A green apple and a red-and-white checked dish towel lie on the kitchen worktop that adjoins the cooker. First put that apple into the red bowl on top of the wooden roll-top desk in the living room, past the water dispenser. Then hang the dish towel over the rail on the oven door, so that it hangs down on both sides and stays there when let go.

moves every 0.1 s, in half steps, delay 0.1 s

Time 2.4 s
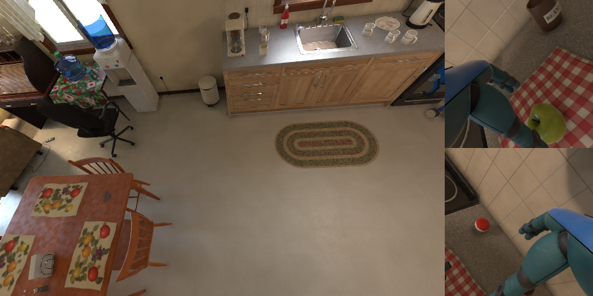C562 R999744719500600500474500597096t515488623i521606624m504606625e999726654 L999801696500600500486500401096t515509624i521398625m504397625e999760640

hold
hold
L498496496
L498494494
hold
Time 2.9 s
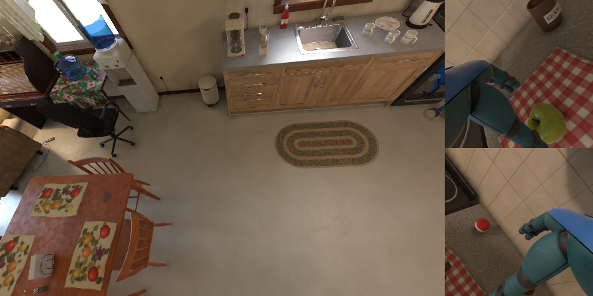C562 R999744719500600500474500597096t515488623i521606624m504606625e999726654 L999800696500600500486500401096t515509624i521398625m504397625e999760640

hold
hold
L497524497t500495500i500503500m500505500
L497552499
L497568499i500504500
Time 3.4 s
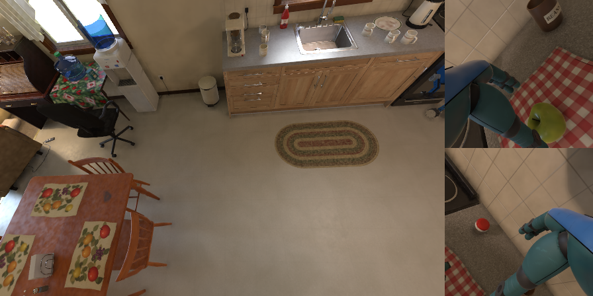C562 R999744719500600500474500597096t515488623i521606624m504606625e999726654 L999804696500600500486500401092t515507624i521400626m504400625e999762638

L497566499t500494502i500503501
L497560497t500500499i500501500e506516489
L497546497t500499500i500504500m500503500e506510493
R498496496 L497526497t500490502i500509501m500506500
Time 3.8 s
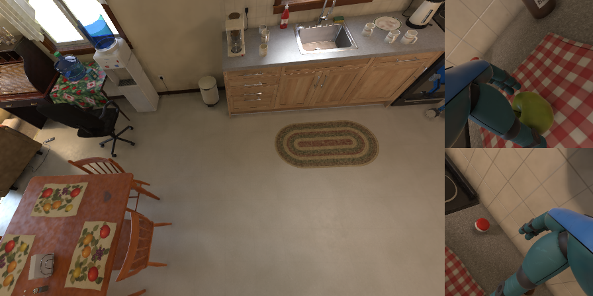C562 R999744719500600500474500597096t515488623i521606624m504606625e999726654 L999817696500600500486500401084t515502625i521404626m504402625e999765636

Lt500499500i500499500m500501500
Lt500504498i500496499m500498500
L499496498
Lt500503499i500500499m500504500
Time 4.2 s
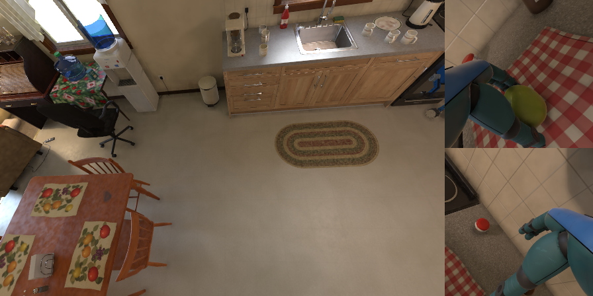C562 R999744719500600500474500597096t515488623i521606624m504606625e999726654 L999820696500600500486500401082t515501625i521404626m504404625e999766635

Lt500496500i500504500
Lt500494500i500505500m500505500
Li500505500m500505500
Lt500496500i500505500m500505500
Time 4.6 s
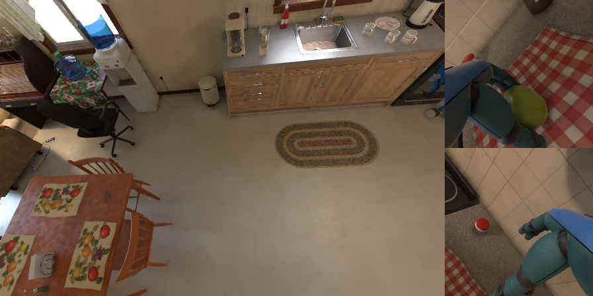C562 R999744719500600500474500597096t515488623i521606624m504606625e999726654 L999820696500600500486500401075t515498624i521408625m504409625e999766635

Lt500495500i500505500m500505500
Lt500495500i500505500m500505500
Lt500495500i500505500m500505500
Lt500495500i500505500m500505500
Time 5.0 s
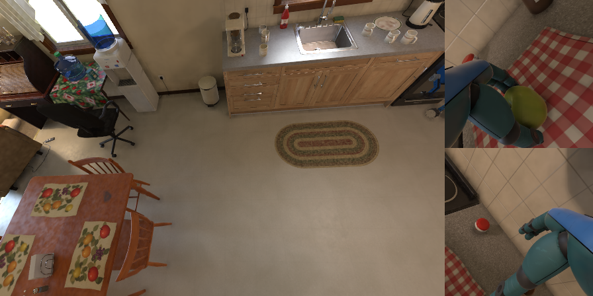C562 R999744719500600500474500597096t515488623i521606624m504606625e999726654 L999820696500600500486500401063t515493624i521414625m504415625e999766635

Lt500501500i500505500m500505500
Lt499500500i500501500m500501500
Lt500492500i500503500m500502500
Lt501482499i500507499m500503499
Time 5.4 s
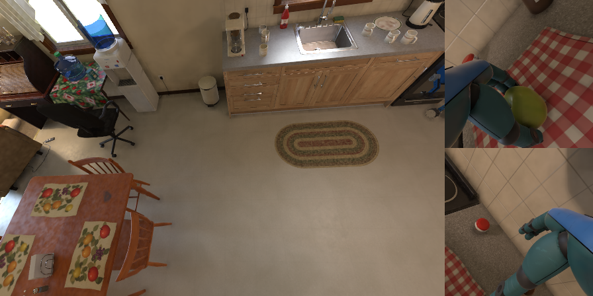C562 R999744719500600500474500597096t515488623i521606624m504606625e999726654 L999820696500600500486500401061t515494624i521418625m504418626e999766635

Lt501476498i500512499m500507499
Li500512499
Lt501478497i500514498m500509498
hold
hold
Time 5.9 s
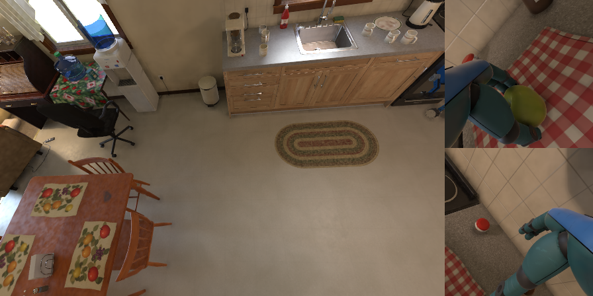C562 R999744719500600500474500597096t515488623i521606624m504606625e999726654 L999820696500600500486500401056t515490624i521420625m504418625e999766635

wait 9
L499476498
L499452498
L497422497
L490406498501498502500
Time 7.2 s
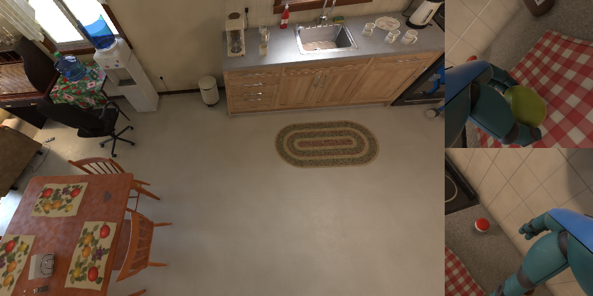C562 R999744719500600500474500597096t515488623i521606624m504606625e999726654 L999814696500600500486500401056t515490624i522420625m504418625e999764637

L475398498504496500500e477466523
L458400494506496499500e462466518
L437412495507492501500t502477497i499513499
L421420493510490502500
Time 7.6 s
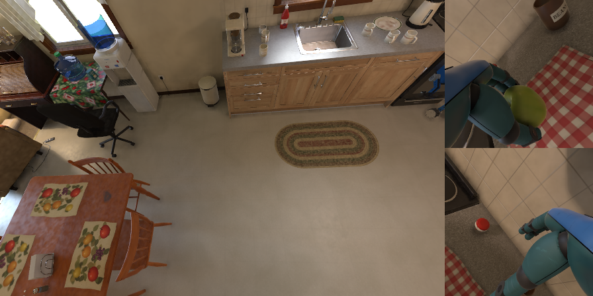C562 R999744719500600500474500597096t515488623i521606624m504606625e999725654 L999794696500600503489503401056t515490624i522420625m504418625e999758640

L412430492512490502500
L410434493512490502500
L408434494512488502500
L408434494512488502500e432478488
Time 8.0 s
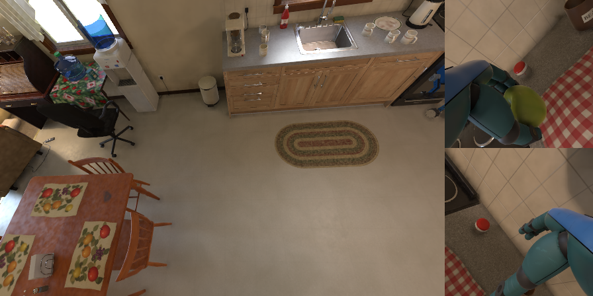C562 R999744719500600500474500597096t515488623i521606624m504606625e999725654 L999780696499599511496511401056t516490624i521420625m504418625e999755638

L410434493512490502500e434474487
L410432493512490502500e434474483
L412434492512488502500e439476480
L410434493512488502500e440476476
